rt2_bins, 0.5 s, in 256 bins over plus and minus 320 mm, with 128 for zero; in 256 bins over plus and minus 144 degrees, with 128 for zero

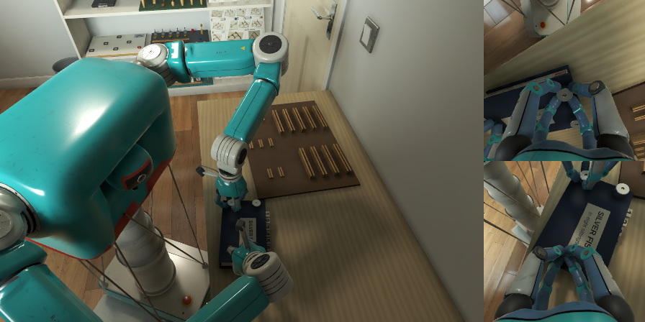R 406 -41 819, -45 47 -76, 88 10 -46, 4, tips 0 -9 124, 9 0 123, 0 8 123, -8 0 123. L 331 98 817, 0 0 -100, -70 71 0, 19, tips 0 17 122, 16 0 122, 0 -16 122, -16 0 122. Base. Camera 526 -369 1549, -22 64 -74, 94 33 0

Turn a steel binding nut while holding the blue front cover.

0 128 128 128 128 128 128 241 128 128 128 128 128 128 128 128 128 128 128 128 128 128 128 128 128 117 246 128 128 128 128 128 128 128 128 128 128 128 128 128 128 128
